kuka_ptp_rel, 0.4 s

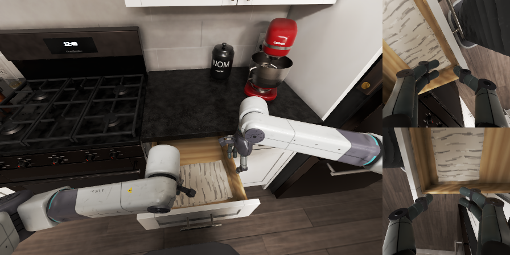R joints 65 61 -74 132 79 -91 69, 413 -222 948, -9 4 -100, 100 0 -9, 51, tips 0 -34 145, 12 33 146, -12 33 147. L joints 50 29 -79 135 51 -107 64, 324 27 917, 4 0 -100, -85 53 -4, 27, tips 0 22 145, 12 -22 146, -12 -21 147. Torso joints 304. Camera 115 -11 1483, 68 -9 -73, -12 -99 1

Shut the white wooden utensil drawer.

R: GRIP(50.8)
L: PTP_REL {A1 0.63, A2 -2.15, A3 -9.90, A4 3.04, A5 -7.45, A6 0.51, A7 -7.68}
L: GRIP(11.9)
L: SET_thumb({thumb_x 0.0, thumb_y -6.1, thumb_z 0.0})
L: SET_index({index_x 0.0, index_y 5.7, index_z 0.0})
L: SET_middle({middle_x 0.0, middle_y 5.8, middle_z 0.0})
